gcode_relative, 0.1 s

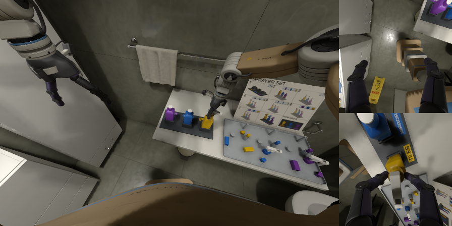R 468 -252 168, -1 0 -100, 73 -68 0, 32, tips 0 -23 147, 0 26 147. L 342 257 426, 0 0 -100, 0 -100 0, 126, tips 0 75 146, 0 -74 147. Base. Camera 92 -2 685, 61 -2 -79, -3 -100 0

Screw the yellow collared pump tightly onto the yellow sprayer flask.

T1 G91 G1 X0.0 Y0.0 Z0.0 A0.0 B0.0 C0.0 S14.2
T1 M100 (thumb) 0.0 10.4 -4.8
T1 M100 (index) 0.0 -14.8 -8.8
